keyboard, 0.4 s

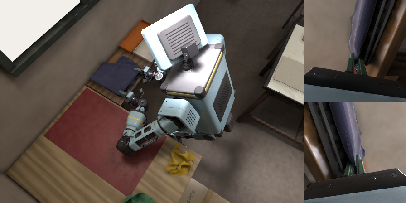R -127 1317 902, -87 19 46, -17 -98 10, 8. L -226 1313 706, -79 21 58, 16 98 -13, 6. Base. Camera 1364, 0 90 44, 100 0 0

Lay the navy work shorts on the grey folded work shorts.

R> d4 r1 s5 i1 x1 L> d1 r2 s2 x2
